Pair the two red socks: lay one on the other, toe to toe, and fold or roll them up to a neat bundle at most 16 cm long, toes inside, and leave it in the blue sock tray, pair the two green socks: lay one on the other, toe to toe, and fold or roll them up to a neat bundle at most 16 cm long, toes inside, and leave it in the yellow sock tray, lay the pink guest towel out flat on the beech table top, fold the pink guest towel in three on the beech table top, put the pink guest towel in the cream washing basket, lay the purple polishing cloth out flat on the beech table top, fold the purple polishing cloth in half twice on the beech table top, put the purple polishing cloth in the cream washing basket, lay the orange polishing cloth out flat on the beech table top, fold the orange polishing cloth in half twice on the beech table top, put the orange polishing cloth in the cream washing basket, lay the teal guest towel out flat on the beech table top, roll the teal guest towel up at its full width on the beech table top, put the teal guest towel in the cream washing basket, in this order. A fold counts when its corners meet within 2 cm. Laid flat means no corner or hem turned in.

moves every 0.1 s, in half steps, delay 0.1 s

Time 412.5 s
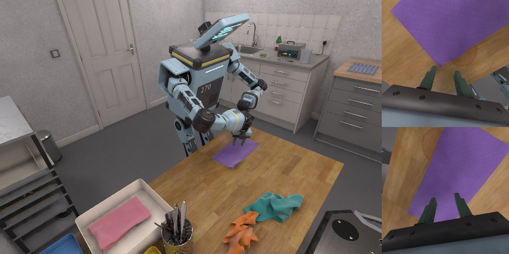C532 R569708515488599511599512498043e512633472 L579713560492600502400492502043e626654623

R578502524502466497500 L510500494499466497500
R573508530505466496500 L508500493498466499500e498504503
R566512534505466496500 L506502494499466497500
R561512535502464497504 L508504493499464497504
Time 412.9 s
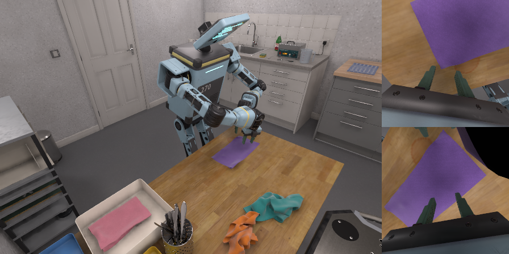C532 R587709521488599511596509527047e526632482 L581714558494600498404494473047e625656624

R556510535502464497500 L506504494499464497500
R552512534503466495500 L505506496499466497500
R542514536505466496500 L505506496498466496500
R533514535504466498504 L505504496498466496504
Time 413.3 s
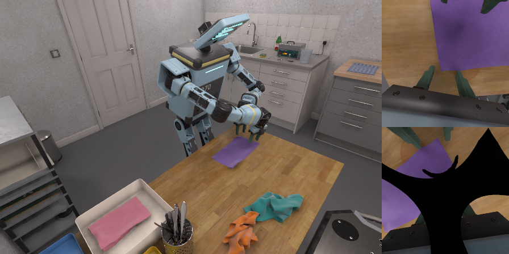C532 R598711528487599510587507548051e537634496 L582715557496600497412495452051e623658625

R527516534502466497500 L504502498499466497500
R521514528502468497500 L504502498499468497500
R512508516502480497500 L501502498498480499500
hold
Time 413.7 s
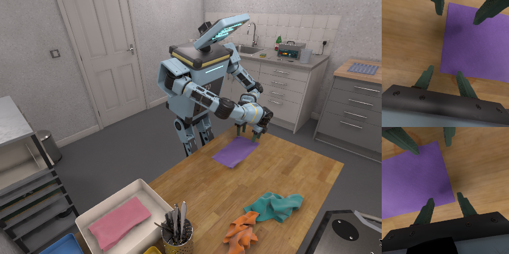C532 R604714536486599509571503570055e542635507 L583715556500600495429497430055e621661626

hold
hold
hold
R500510500 L501508498
R502518501 L501518498
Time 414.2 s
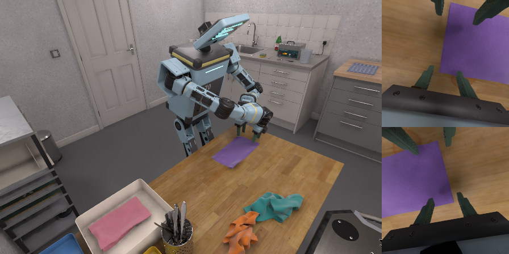C532 R604714536487599509571503571055e543636507 L583715556500600495429496429055e621661626

R501526503 L501526498
R500526500 L501528498
R498524499 L501526498
R500518500500500500492 L499522497500500500493
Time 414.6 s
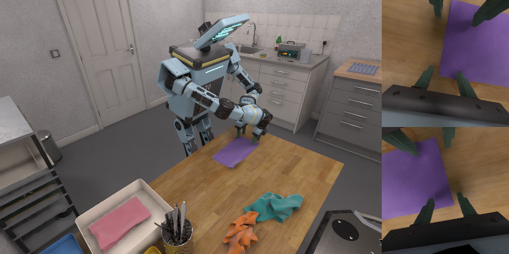C532 R604719536487599509571503571055e543638511 L584720556500600495429496429055e619662627

R499510497 L498512496
R496504495499500502493 L494504494500500500488e500498493
R495500493 L492504493
R494500494499498502490 L492502493499500502490
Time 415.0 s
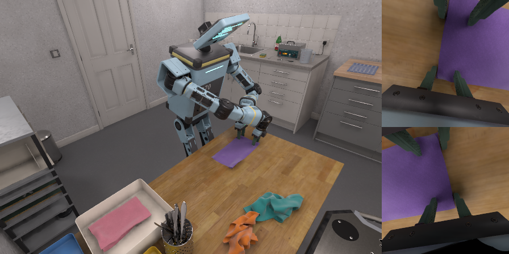C532 R604722535487599509571503571041e543639512 L583723555500600495429497429040e619663626

R494500494499498502490 L492502493499500502490
R494500494497500501503 L496502495499500502503
hold
hold
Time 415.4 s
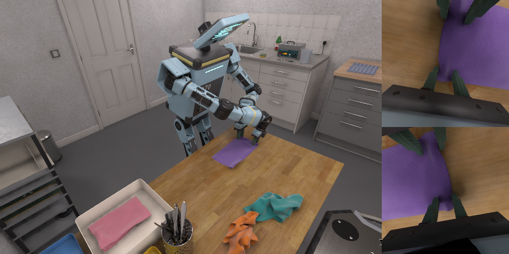C532 R603722534486599508570505571034e542639511 L582723554499600495429495429033e618663625

hold
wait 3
R498502496500500500493 L496502495497500501490
R495502493499500502485 L494502494496500502490
R493502492498500503500 L492502493496500502490
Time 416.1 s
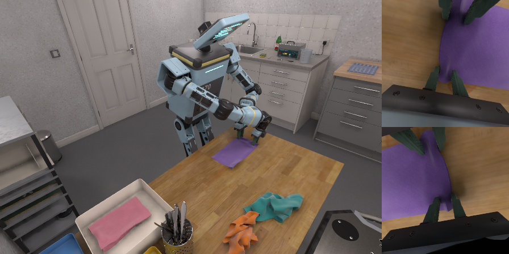C532 R603722534486599507570505571021e542639510 L581723553498600494429495429024e618663625

R493502492496500502491 L492504493496500502490
R492502493495498504490 L493502492495500504490
R494502494494498506496 L493502492494500506493
R494502494494498506500 L494502494494500506500
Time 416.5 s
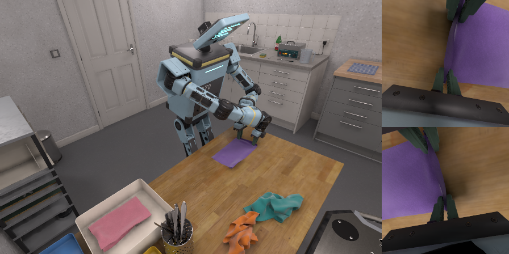C532 R601722532484599505570508571009e542639510 L580723552496600491429491430009e618663625

R494502494494500506500 L495502497494500506500
L495504497
hold
L495504497499500502500
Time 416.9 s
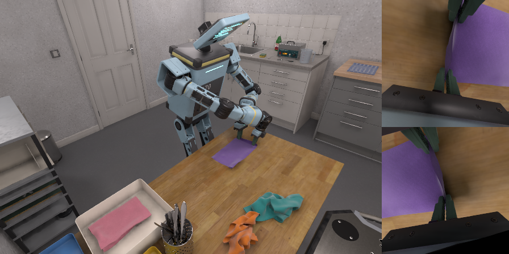C532 R601721532480598502569513571005e543639512 L580723552493599488430487430006e618663627

hold
hold
hold
hold
hold
R497502498499500502500
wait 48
R490490490504500498500e492488465 L488490489501500498500
R480476479505500496500 L480476479505500496500
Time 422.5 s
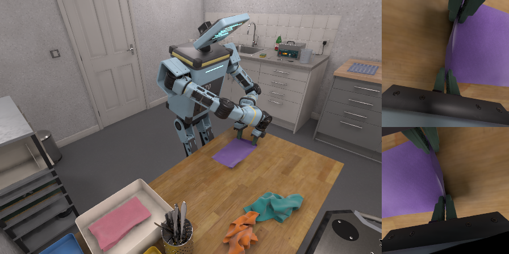C532 R600721532480598502569513571005e543639513 L579723551493599488430487430006e618663626

R478464471 L478468474
R478462474 L477466475501500498495
R476462477 L476464477
R474464478 L475462476
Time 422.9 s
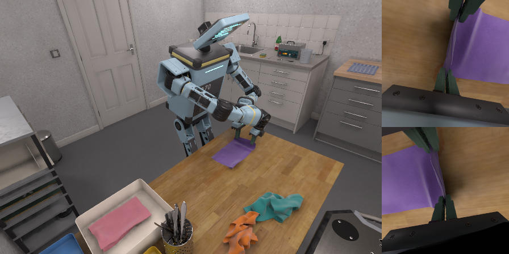C532 R595714526482598503569510572005e539634499 L574716546495599490430490430003e616664619

R472462472 L472460472
R471460470 L470460471e492496454
R471458470 L470456471
R470458471 L470454471
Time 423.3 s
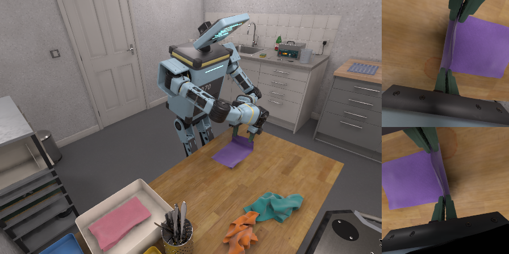C532 R589705520482598503569510571005e534630489 L569707540495599490429490430003e614664610

R467452469 L469452470
R465450468e467466453 L467452469
R464448466 L468450468e497472438
R468452468 L472452468e511454437
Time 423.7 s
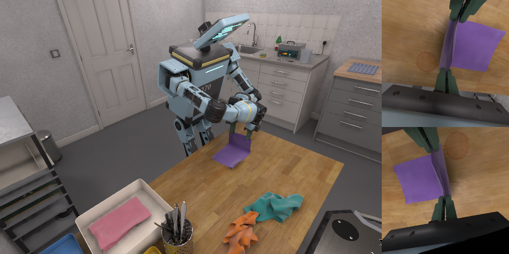C532 R582695514482598503569510572005e527624479 L562697534495599490429490430003e610663599

R481468480 L482470478
hold
hold
L502498501
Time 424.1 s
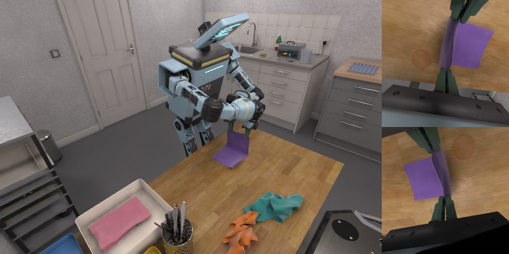C532 R579690510482598503569510571005e522619474 L558691530495599490430490430003e611657590

R500500500
L500500500
hold
hold
R483504481 L480504482
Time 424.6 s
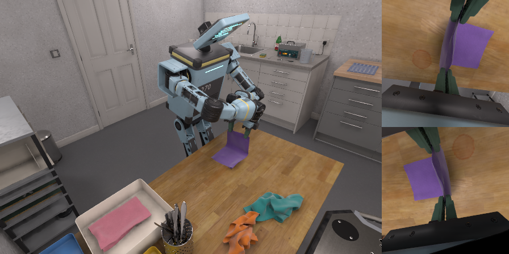C532 R579690510482598503569510572005e522619474 L559691530495599490430490430003e611657590

R466510462 L462508462
R457516454 L454512455e463498456
R460520458 L457514459
R466522462 L463518465
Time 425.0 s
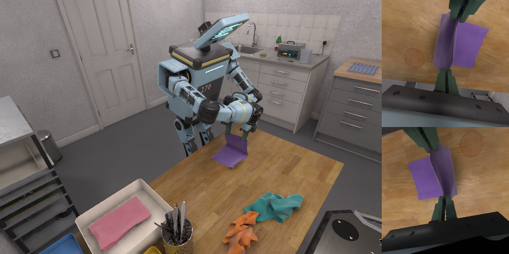C532 R573692504482598503569510572005e516620470 L552693524495599491429490430003e606657584

R471524467 L467524469499500502500
R472528468 L470530471
R474530473 L474532473
R477532475 L476534477
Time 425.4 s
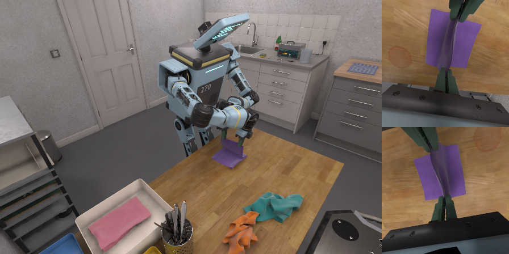C532 R567697497482598504569510572005e509622466 L545698517495599490430490430003e599658578

R481534477 L478536478
R483536481e484508495 L481536480
R485536482 L484536484
R488534484 L486536488
